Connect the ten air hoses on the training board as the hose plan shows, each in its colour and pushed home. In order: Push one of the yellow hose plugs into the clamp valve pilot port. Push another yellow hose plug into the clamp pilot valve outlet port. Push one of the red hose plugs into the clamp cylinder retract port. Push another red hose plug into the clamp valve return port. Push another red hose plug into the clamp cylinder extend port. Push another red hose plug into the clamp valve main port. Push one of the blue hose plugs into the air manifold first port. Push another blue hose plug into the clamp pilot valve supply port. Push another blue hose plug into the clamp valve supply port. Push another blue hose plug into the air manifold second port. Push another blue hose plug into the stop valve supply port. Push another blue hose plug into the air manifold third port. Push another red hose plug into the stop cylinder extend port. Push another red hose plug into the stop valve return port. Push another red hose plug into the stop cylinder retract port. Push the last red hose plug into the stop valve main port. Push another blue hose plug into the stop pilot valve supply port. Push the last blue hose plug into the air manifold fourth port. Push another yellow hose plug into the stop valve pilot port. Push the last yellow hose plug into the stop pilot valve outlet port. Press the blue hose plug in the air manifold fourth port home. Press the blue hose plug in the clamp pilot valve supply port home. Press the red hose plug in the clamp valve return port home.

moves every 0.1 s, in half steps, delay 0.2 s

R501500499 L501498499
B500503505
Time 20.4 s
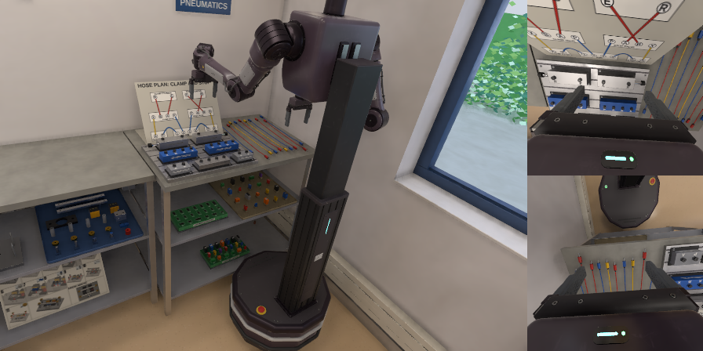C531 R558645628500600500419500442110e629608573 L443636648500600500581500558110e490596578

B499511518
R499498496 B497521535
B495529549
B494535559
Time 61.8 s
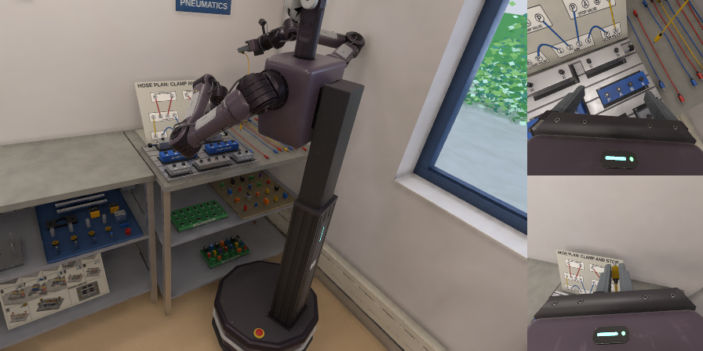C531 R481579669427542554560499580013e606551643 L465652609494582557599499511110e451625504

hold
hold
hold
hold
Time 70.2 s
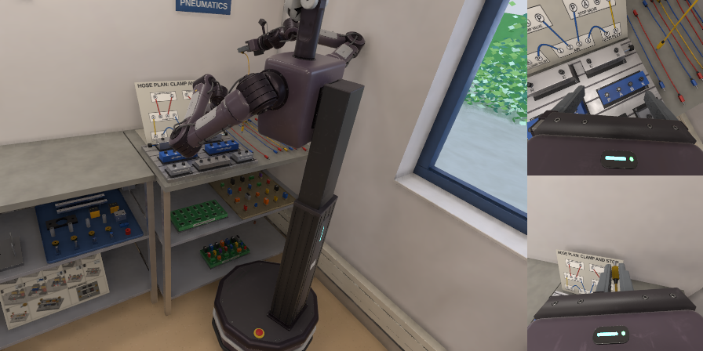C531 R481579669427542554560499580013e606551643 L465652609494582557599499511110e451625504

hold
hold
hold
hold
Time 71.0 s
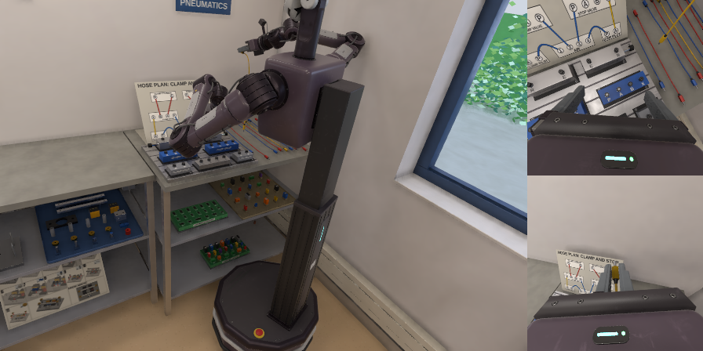C531 R481579669427542554560499580013e606551643 L465652609494582557599499511110e451625504

hold
hold
hold
hold
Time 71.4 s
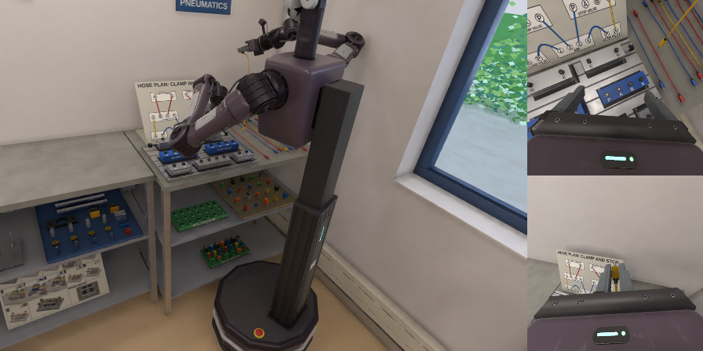C531 R481579669427542554560499580013e606551643 L465652609494582557599499511110e451625504

hold
hold
hold
hold
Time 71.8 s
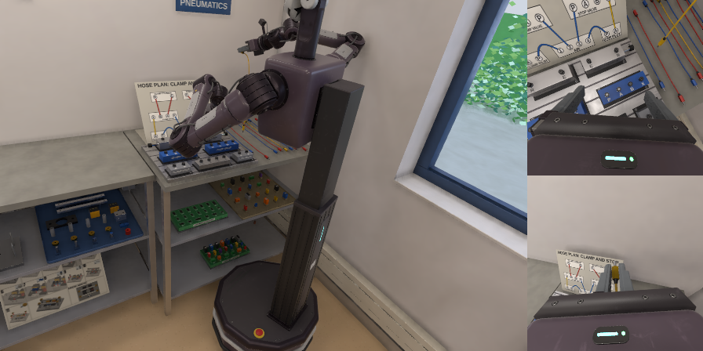C531 R481579669427542554560499580013e606551643 L465652609494582557599499511110e451625504

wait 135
L521506514500502500460e492488512
L543514529500506500460e493486528
L558518542500508500460
L569520551500508500460
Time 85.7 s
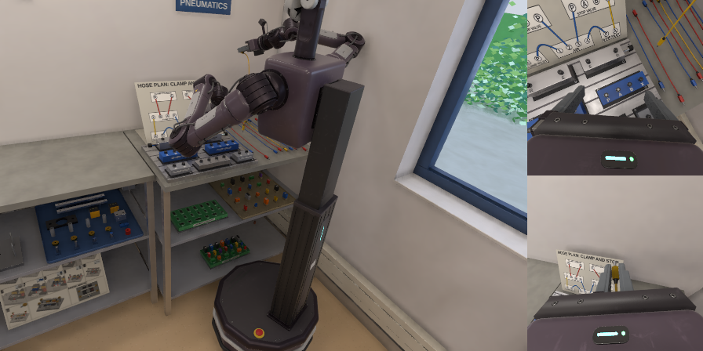C531 R481579668427542554560499580013e606550643 L467653610494582557599499511110e450624505

L577522554501510501460
L580526554501510501463
L567528550501508499500
L553526543501508499500
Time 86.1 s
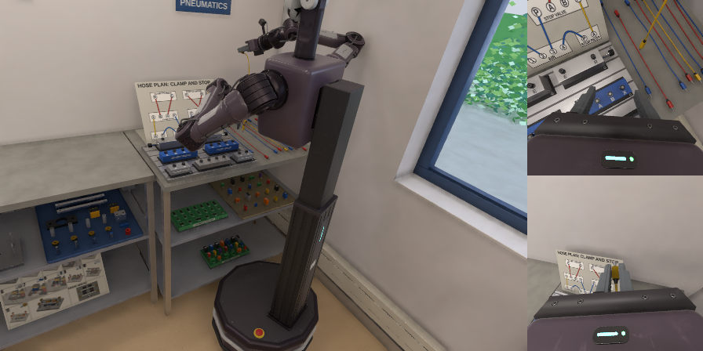C531 R482579669427542555560499580013e606551643 L481658621498582557600500504063e454625516

L538524538500508500500
L525524536501506501500
L515524537503504500500
L510522540501504499500
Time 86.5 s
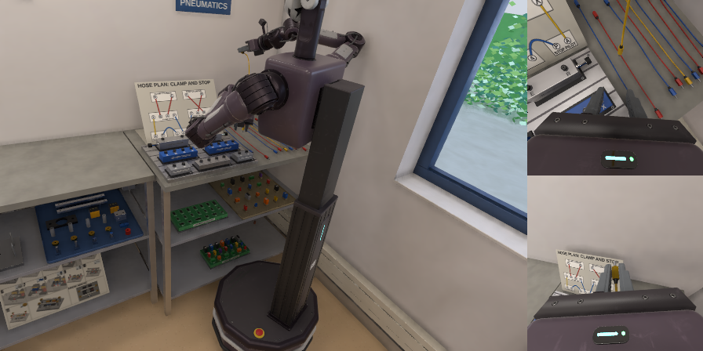C531 R482579669427542555560499580013e606550643 L493664632502582557600500498040e460625525

L502522544500506500500
L498522545500506500500
L495518542501504499500
L496514537503504500500e511478533
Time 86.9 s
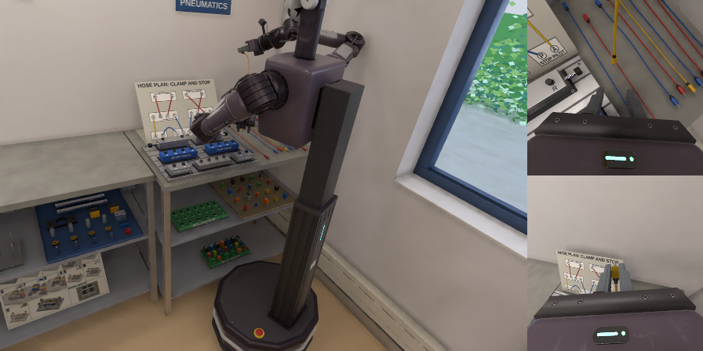C531 R482579669427542555560499580013e606550643 L496670642504582557600500494040e464623531

L497510530501504501500
L498504521
L498502507500502500500
L500498500
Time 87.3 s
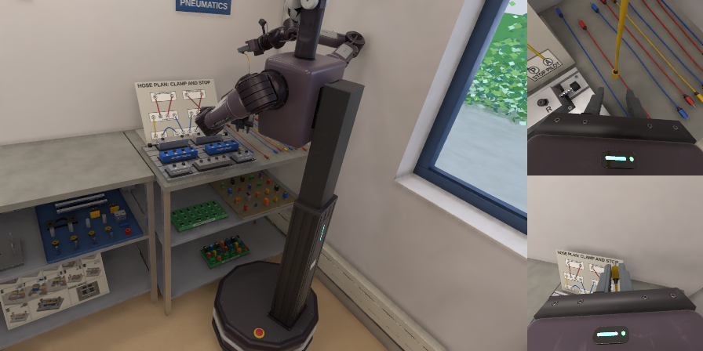C531 R482579669427542554560499580013e606550643 L495674651505582557600500491040e466619538

hold
hold
hold
hold
L500498494
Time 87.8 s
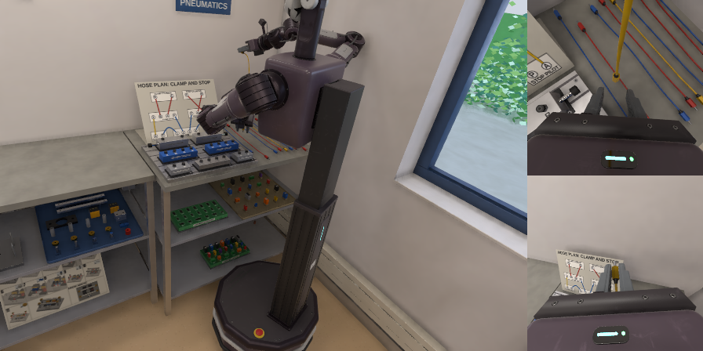C531 R482579669427542554560499580013e606550643 L495674652506582557599500490040e467618539

hold
L502498496
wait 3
Le495488507
Le488478511
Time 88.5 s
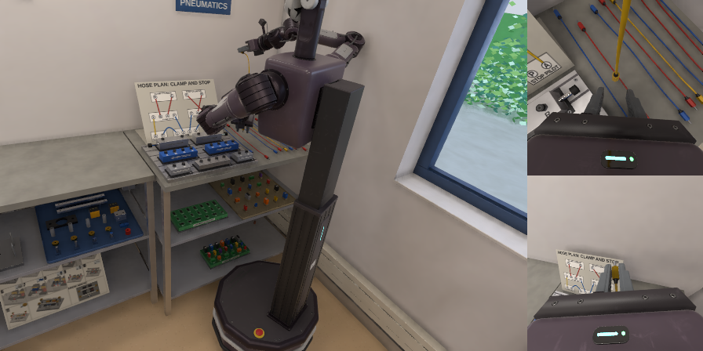C531 R482579669427542554560499580013e606550643 L495674652506582557599500490040e467618539

L500496497500500500485e488476511
L500498500
L500500506
L500500511
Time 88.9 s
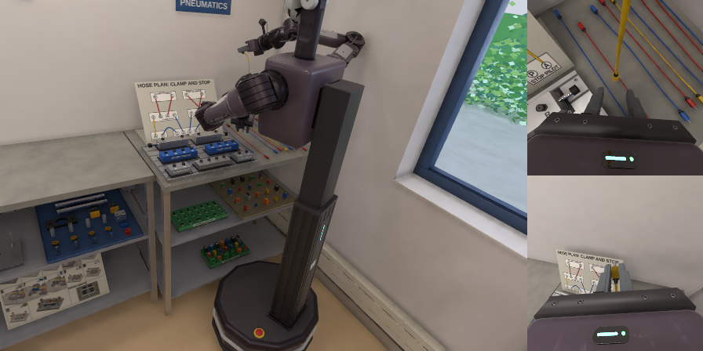C531 R482579669427542554560499580013e606550643 L495674652506582557599500490040e465615540

L499498517
L502498517
L504500516
L501500513
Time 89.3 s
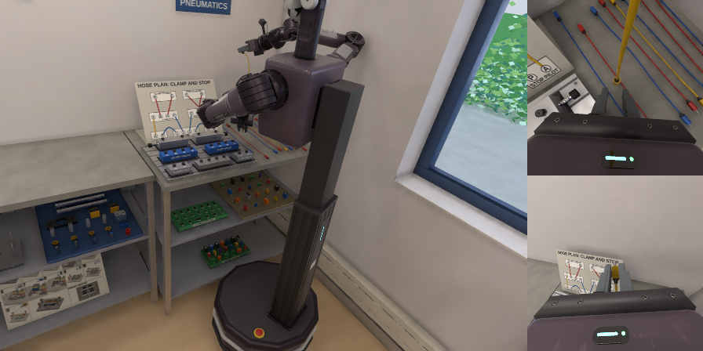C531 R482579669427542554560499580013e606550643 L495675655506582557599500490025e467613543

L498498510
hold
hold
L500498497501500499474
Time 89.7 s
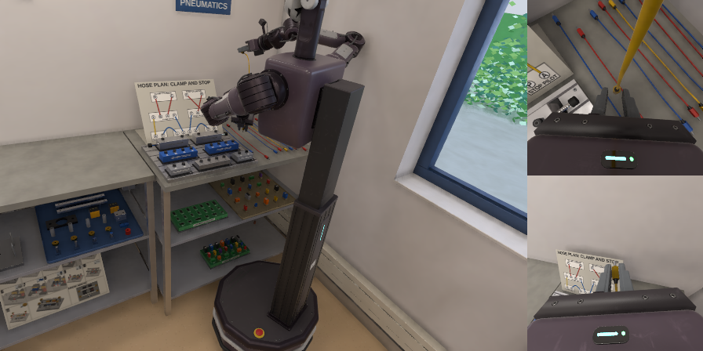C531 R482579669427542554560499580013e606550643 L495675659506582557599500490025e470612546

L500500497
hold
hold
hold
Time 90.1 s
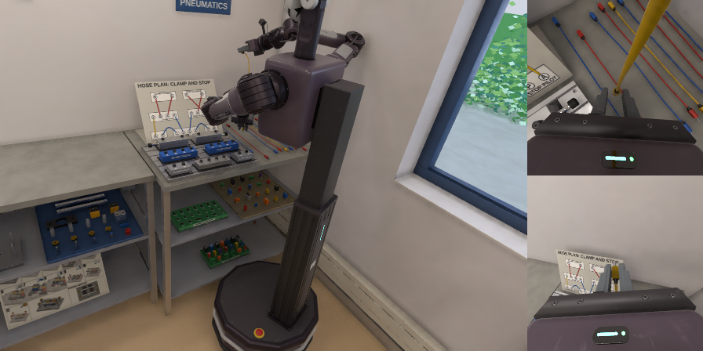C531 R482579669427542554560499580013e606550643 L495675659507582557599499489025e470612546

hold
hold
hold
hold
hold
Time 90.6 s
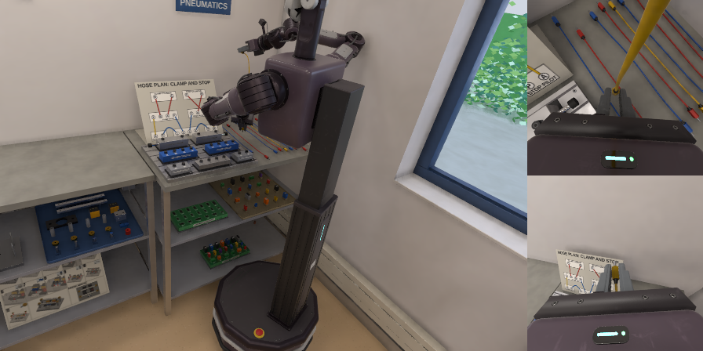C531 R482579669427542554560499580013e606550643 L495675659507582557599499490013e470612546

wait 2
R499500496497498503500 L497486494500498500500
R497504497494498505500 L496474490
R494508500491498511500 L493466487499498501500
R492512500489498515500 L491462487499496501500
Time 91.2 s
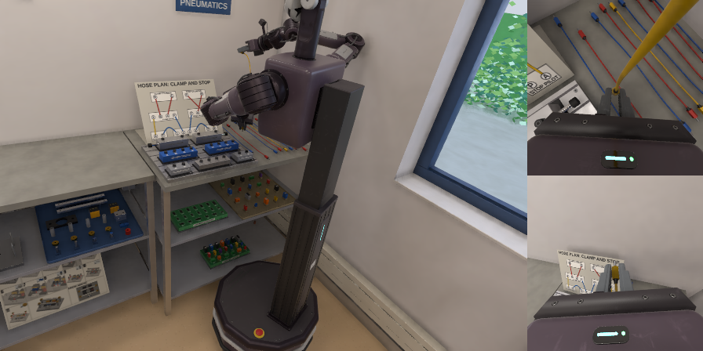C531 R481580669426542553559501581013e606551643 L494673659506582557600499491012e469612546

R487518498488496516500 L488462484500496500500
R483522496485496519500e489630518 L487466480500496500500
R480526496479494522500e483650505 L481472474500496500500
R477530499476494524500 L476480468500494500500
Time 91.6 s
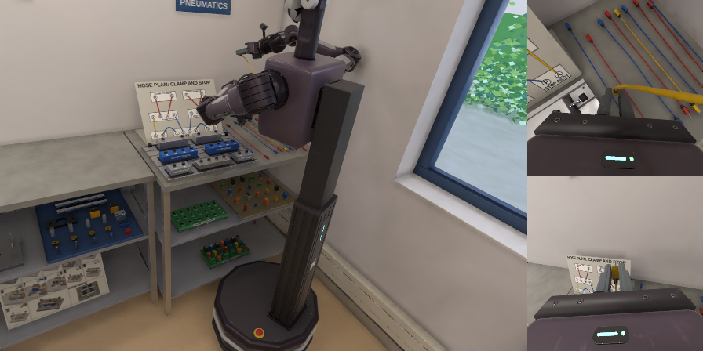C531 R479583669421538548556515582013e607567647 L492666656504582557600500493012e466611544

R479532500475494526500 L468482459500492500500
R479530500475494526500 L461480452500494500500
R477528499475494526500 L453478446500494500500
R478528496473494524500 L450480443500492500500
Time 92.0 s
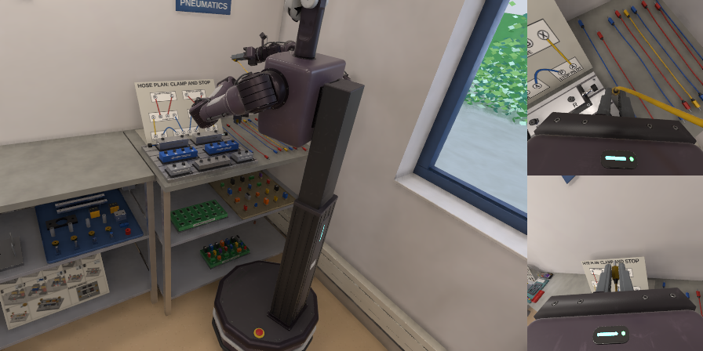C531 R473590670412530537547540579013e604595645 L486661649501582557600500498012e460612538

R478530493472492523500 L446482444500492500500
R476530492474492522500 L440486444500492500500
R475532490472492520500 L439488442500492500500
R476532489472492520500 L439490439500492500500
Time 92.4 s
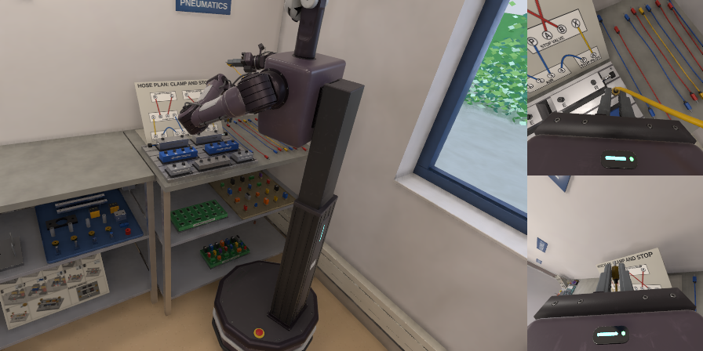C531 R468597669406520527534563570013e603609639 L474657637498582558600500504012e453615528

R478530491471490519500 L443492441500492500500
R475532490470490517500 L449492444500492500500
R472530487470490517500 L451492450500492500500
R472532485468490516500 L454494450499494501500
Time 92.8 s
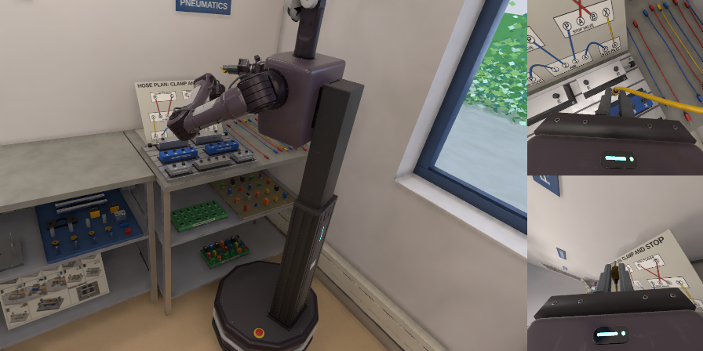C531 R462604668402511517519581556013e599619635 L460655624494582558600500510012e447616515

R471534480468490513500 L457494447500494500500e481494455
R471534478468490513500 L457496444500494500500
R469532475468490510500 L452496441500494500500
R467532473467488508500 L450496443500492500500
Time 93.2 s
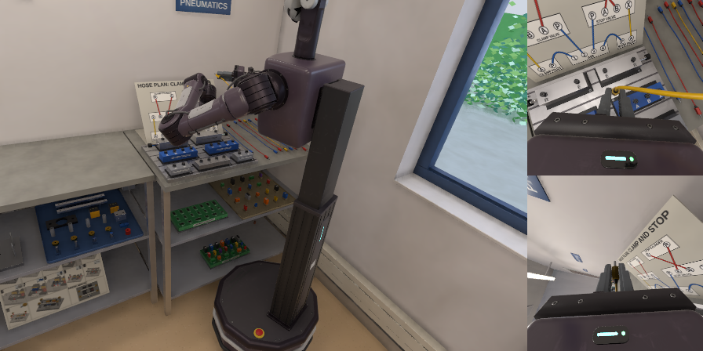C531 R456611665400503508505593535013e593627631 L450654613491582557599500515012e443615504

R469532472467488506500 L450498443500492500500
R469532469466488504500 L452500441500494500500
R470530468466490501500 L454498441500494500500
R469528463466488499500 L456496443500494500500
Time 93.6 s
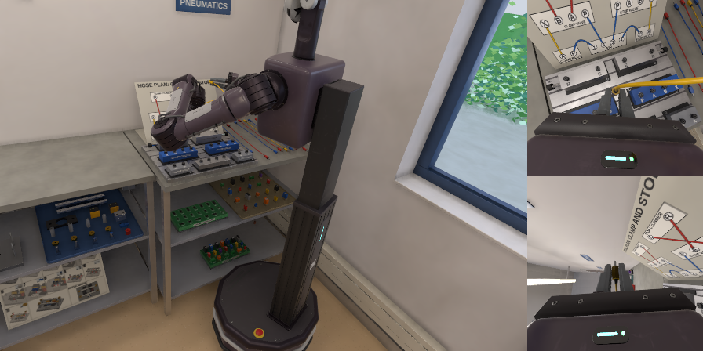C531 R449618660400497499497599511013e585632627 L439654601488582556598500520012e440614492

R469528460466488496500 L457496444500494500500
R469530458466490493500 L460496447500494500500
R471532456468490489500 L463496447500494500500
R472530452469490487500 L464498446500494500500
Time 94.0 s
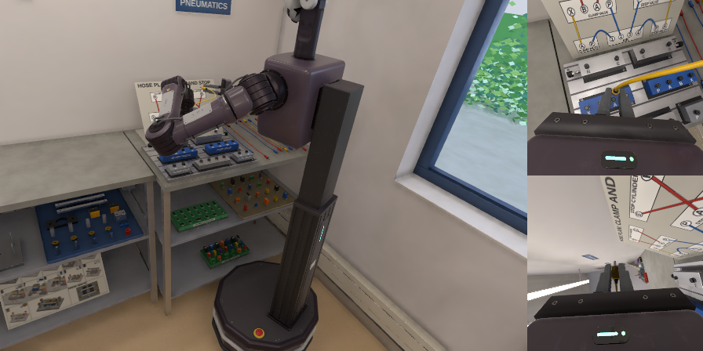C531 R441625653400497491499599484013e578636625 L429654589486582556597500525012e440612479

R472528449470492485500 L468498450500494500500
R473526446468494483500e464510481 L471500451
R475522447471494480500 L470502446500496500500
R477518445473496479500 L469502442500496500500
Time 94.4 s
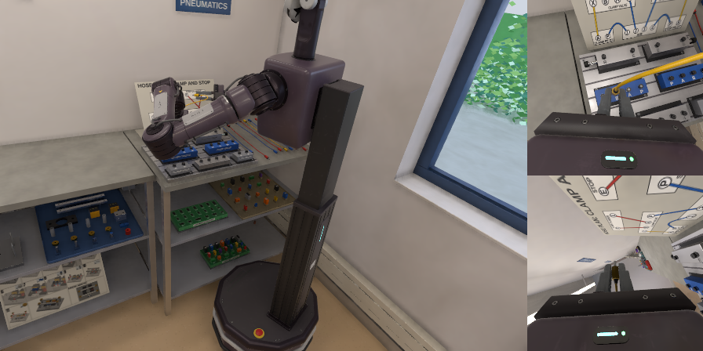C531 R434631642401505485511591460013e571638622 L421653578483582555596500529012e441610469

R480518445473498476500 L469500442500496500500
R481518444474498475500 L470500441500496500500
R483518443474498475500 L470500441500496500500
R484518444476500473500 L469502439500496500500
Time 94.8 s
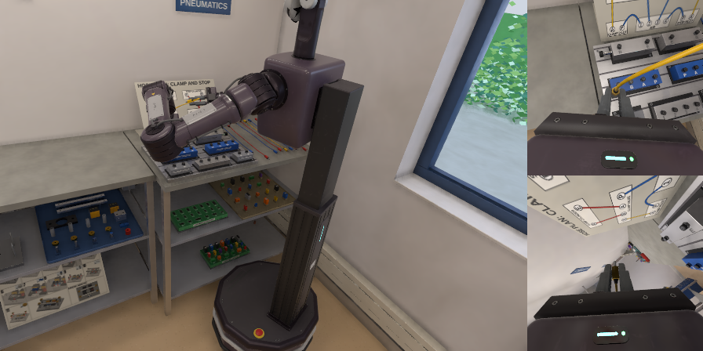C531 R428636631404517480526577442013e565640619 L414654566482582554595500532012e444605458

R488516443477502472500 L467504441500496500500
R491514443479504471500 L469504442500496500500e513468464
R491516443479506471500 L471506445500496500500
R491518443480506472500 L472506449500496500500
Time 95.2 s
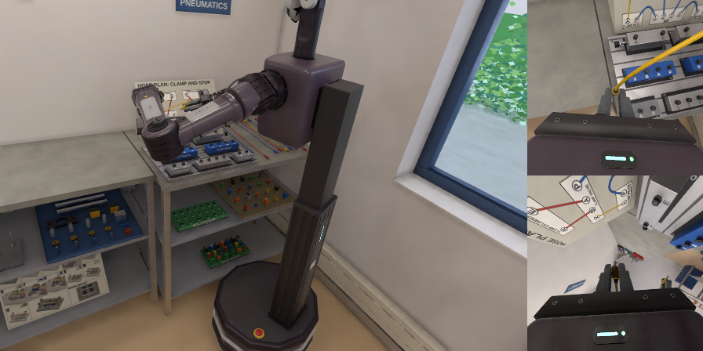C531 R424640619409532476539558429013e559641617 L406655552480582554594500535012e447599448

R490516444481508471500 L477506454501496501500
R490516444483510470500 L481506458501496501500
R491518443484510468500 L483506461500496500500
R491520443484510468500e448494469 L485504465499496501500
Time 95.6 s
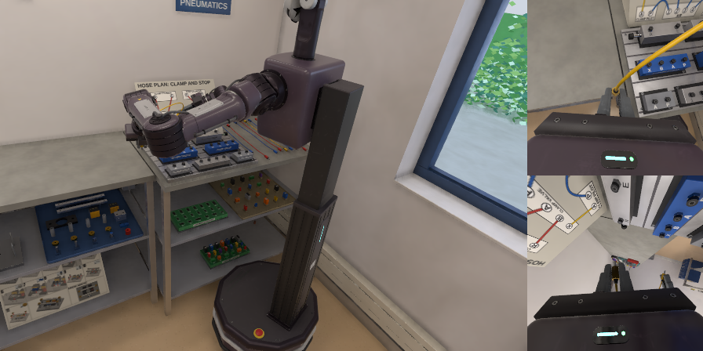C531 R421644606416548475546537419013e551641613 L400657541479582554593500537012e450592441

R490520442486512470500 L487500468
R490522442489512470500 L491500470500498500500
R491526440490512468500 L494500476500496500500
R493532442492514467500 L495498483
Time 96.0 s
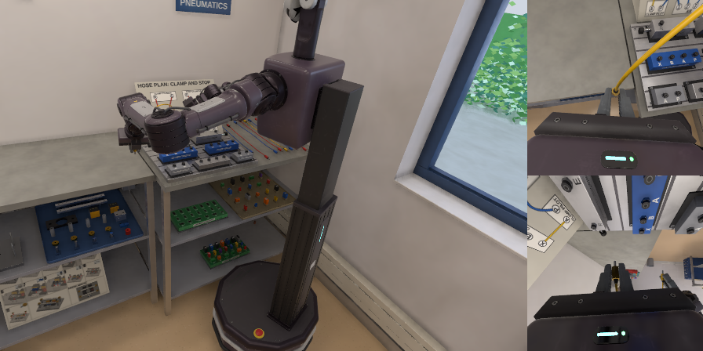C531 R417649593427564475544516412013e540640607 L396658534477582553592500540012e453587437

R492534447497512470500 L498498491
R493532454498510474500
R497536470499508484500
R501540483500504492500
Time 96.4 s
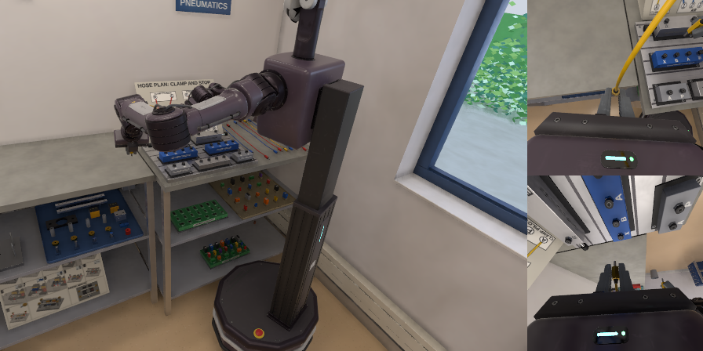C531 R414656581442578478538502408013e529636599 L394658530476582552591500541012e454585435

R504534496
R506522500
R506512500
R503502500
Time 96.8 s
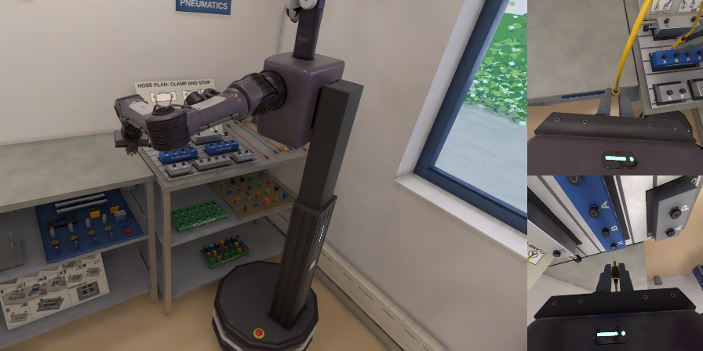C531 R414664578447582479535500406013e527636598 L394658531476582552591500541012e454585435

hold
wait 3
R504498502 L504496502
R504498504 L506496503
L506498503
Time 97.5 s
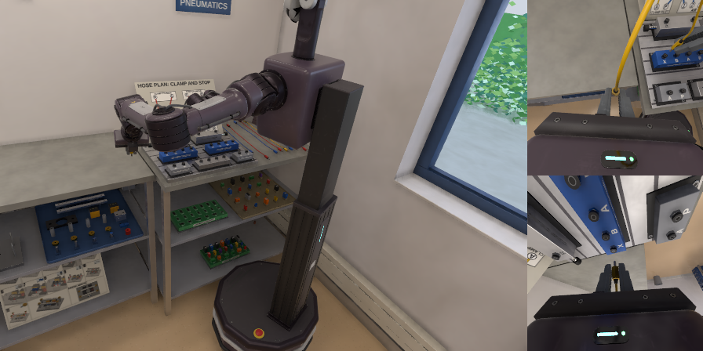C531 R414665578446582479536500407013e528636598 L394658531476582552591500541012e454585435

R504496502
hold
hold
R503500500
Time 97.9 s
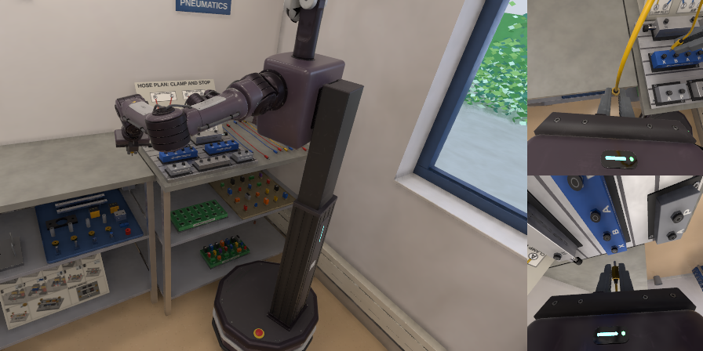C531 R414665579446582479536500407013e528636598 L394658531476582552591500541012e454585436

R504504502
R506510500
R506510500
R504510502
R504508502
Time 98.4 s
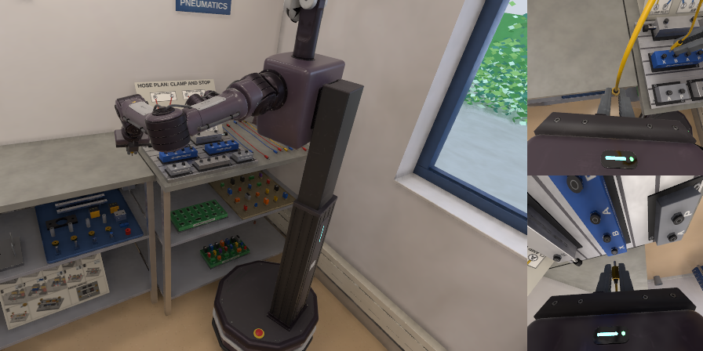C531 R414667578446582479536500407013e528636599 L394658531476582552591500541012e454585436

R504508499
R504508499
R506508500
R504506502
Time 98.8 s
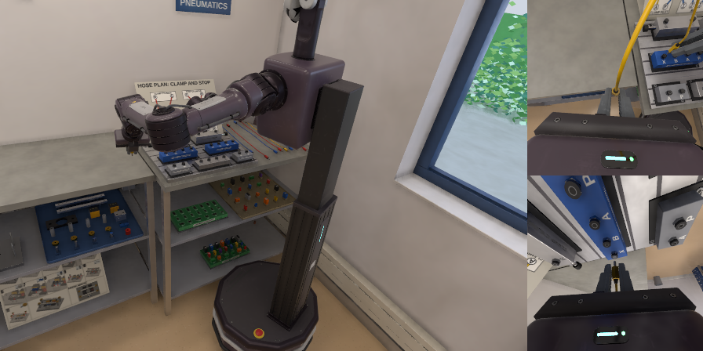C531 R414669578446582479536500407013e529637599 L395658531476582552591500541012e454585436

R503504500
R501504501
R501504501
R503504500
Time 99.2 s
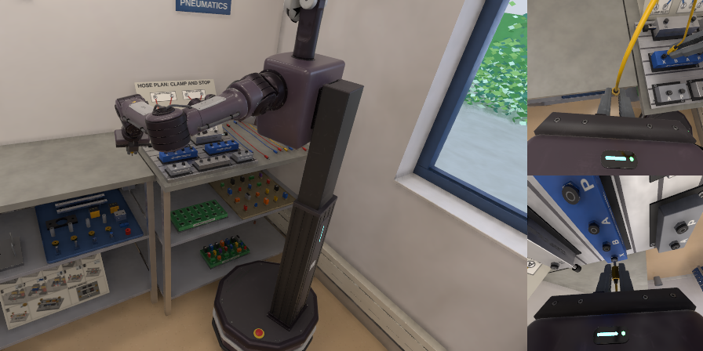C531 R415671578446582479536500407013e530637600 L395658531476582552591500541012e454585436

R504504502
R504504502
R503506500
R503508500
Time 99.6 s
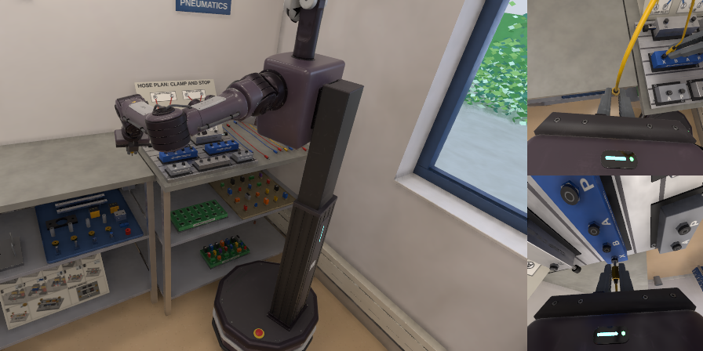C531 R414672579446582479536500407013e530637600 L395658531476582552591500541012e454585436

hold
R504506502
R504506502
R504508502
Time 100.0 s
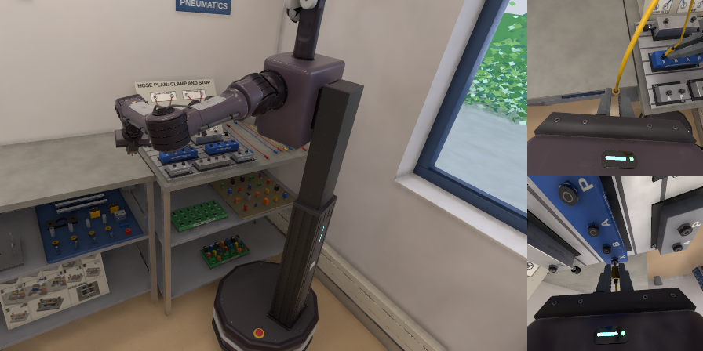C531 R414672578446581479536500407013e530637600 L394658531476582552591500541012e454585436

R506508500
R506506500
R506508500
hold
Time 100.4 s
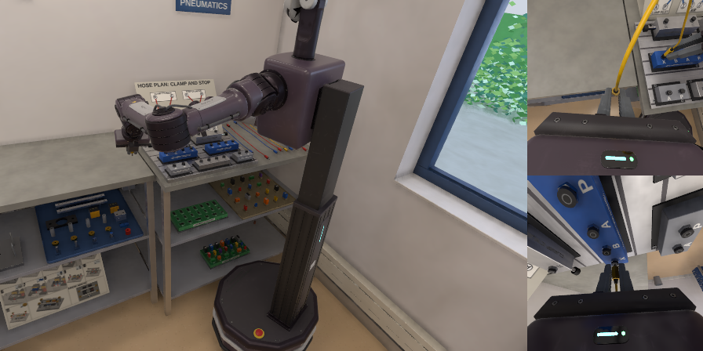C531 R414673578446581479536500407013e530637600 L395658531476582552591500541012e454585436

R503498500500500500500
hold
hold
hold
hold
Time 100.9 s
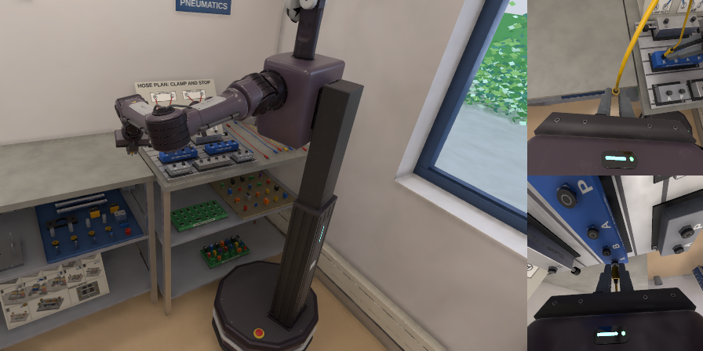C531 R414673578446581479536500407013e531637600 L394658531476582552591500541012e454585436

hold
R506500500500500497500
R506504500
R506510500
R506514500
R506518500
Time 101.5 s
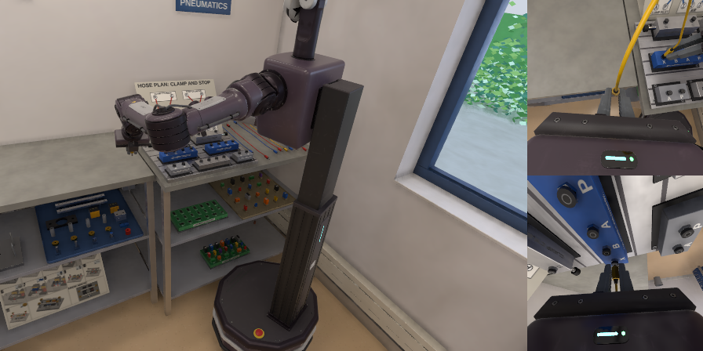C531 R414673578446582479535500407013e530637600 L394658531476582552591500541012e454585436

R506518500
R506520500500498497500
hold
R506518500
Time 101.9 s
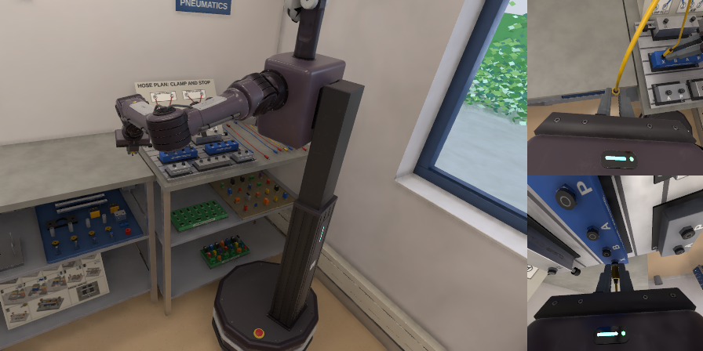C531 R414674578445581479535500406013e531637600 L395658531476582552591500541012e454585436

R506516500
R506518500
hold
hold
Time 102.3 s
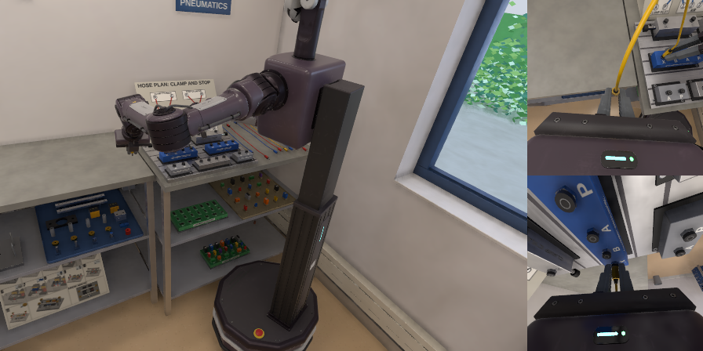C531 R414675578445581479536500407013e531637601 L395658531476582552591500541012e454585436

R503506500501500499500
R506512500502500496500
R506510500
R506508500
hold
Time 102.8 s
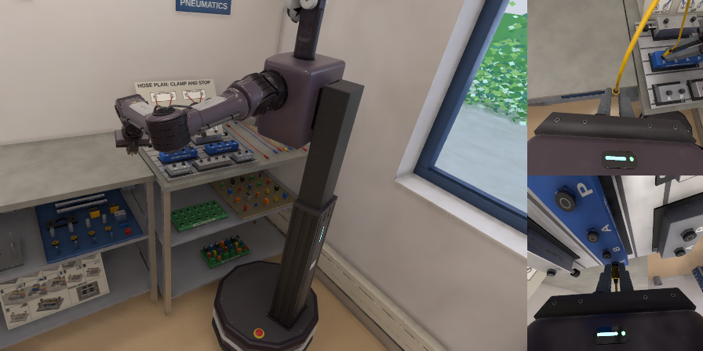C531 R414675578446581479536500407013e531637601 L395658531476582552591500541012e454585436

hold
R506506500
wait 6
R504504499
R504502499
R506500500
hold
R507498499
hold
